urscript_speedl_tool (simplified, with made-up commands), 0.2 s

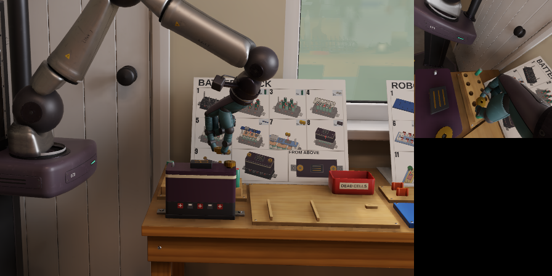R 32 346 1446, -1 100 0, -66 -1 75, 10, tips 15 29 124, 15 63 125, 7 45 62, -10 43 56, -22 42 51. Base. Camera 475, 0 22 98, 100 -1 0

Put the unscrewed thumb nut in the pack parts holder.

speedl(in_tool([-0.203, 0.002, 0.080, 0.00, 0.00, 0.54]), a=5)
rq_move(255)
set_thumb([0.000, 0.000, 0.000])
set_index([0.000, 0.000, 0.000])
set_middle([0.000, 0.000, 0.000])
set_ring([0.000, 0.000, 0.000])
set_little([0.000, 0.000, 0.000])
set_base([0.000, 0.000, 0.00])
